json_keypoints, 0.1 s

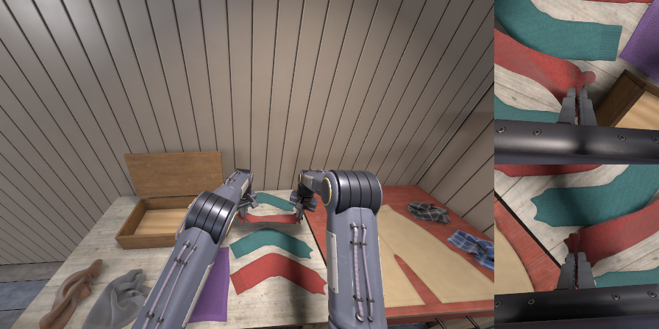R 555 -294 156, 0 0 -100, 52 86 0, 3. L 585 -32 157, 1 -1 -100, -37 93 -1, 3. Base. Camera 63 -8 795, 83 -6 -56, -8 -100 0
{"right": {"points": [554.5, -293.1, 276.4, 549.0, -303.5, 156.4, 561.1, -283.5, 156.4]}, "left": {"points": [584.0, -31.2, 276.7, 580.5, -21.0, 156.6, 589.2, -42.7, 156.8]}, "base": [0.0, 0.0, 0.000]}

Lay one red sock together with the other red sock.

{"right": {"points": [517.8, -293.3, 277.9, 512.1, -303.4, 157.9, 523.8, -284.1, 157.9]}, "left": {"points": [547.1, -31.1, 278.2, 543.4, -21.4, 158.2, 551.5, -41.5, 158.3]}, "base": [0.0, -0.1, 0.000]}
